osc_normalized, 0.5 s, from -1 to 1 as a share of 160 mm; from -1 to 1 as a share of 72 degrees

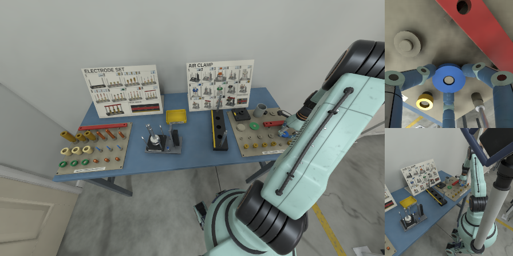R 197 -485 887, 0 0 -100, -8 -100 0, 42, tips 0 -29 146, 25 15 146, -25 14 146. Base. Head -24 54. Camera 39 180 1520, 53 -24 -81, -41 -91 0

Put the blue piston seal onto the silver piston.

[0.003, -0.001, 0.126, 0.000, 0.000, 0.000, 0.62, 0.000, 0.000, 0.000, 0.000, 0.000, 0.000, 0.000, 0.000, 0.000, 0.000, 0.000, 0.000, 0.000, 0.000]
